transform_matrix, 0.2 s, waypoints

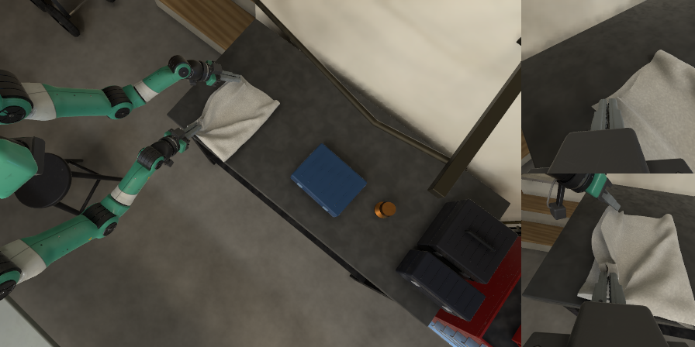R 368 251 60, 48 62 -63, 79 -61 0, 3. L 526 445 41, 75 13 -65, 18 -98 0, 3. Base. Camera 587 -144 1139, 0 19 -98, 100 -6 -1
right matrix: 0.379 0.793 0.476 0.368 0.497 -0.609 0.618 0.251 0.781 0.002 -0.625 0.060; gripper: 0.003
left matrix: 0.642 0.178 0.746 0.526 0.120 -0.984 0.132 0.445 0.757 0.005 -0.653 0.041; gripper: 0.003
base: 0.000 0.000 0.000

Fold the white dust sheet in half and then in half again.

right matrix: 0.372 0.793 0.482 0.371 0.487 -0.609 0.626 0.249 0.790 0.002 -0.613 0.071; gripper: 0.000
left matrix: 0.621 0.183 0.762 0.531 0.114 -0.983 0.143 0.442 0.776 -0.002 -0.631 0.057; gripper: 0.000
